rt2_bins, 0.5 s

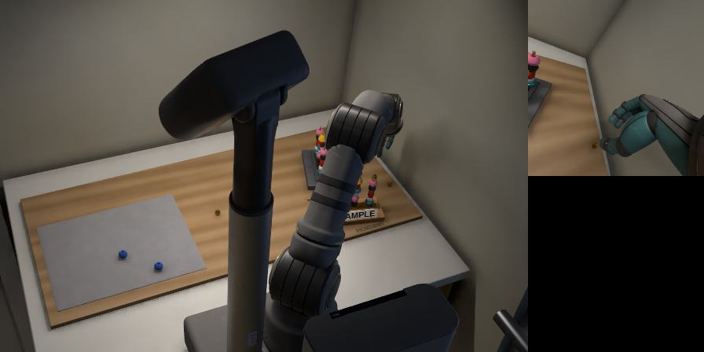R 450 -398 132, 0 1 -100, 63 -78 -1, 26, tips 12 20 104, 20 59 105, 5 59 105. Base. Camera -589 386 1160, 68 -31 -67, -38 -92 5

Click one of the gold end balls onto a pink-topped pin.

0 122 116 80 128 128 128 172 128 128 128 128 128 128 128 128 128 128 128 128
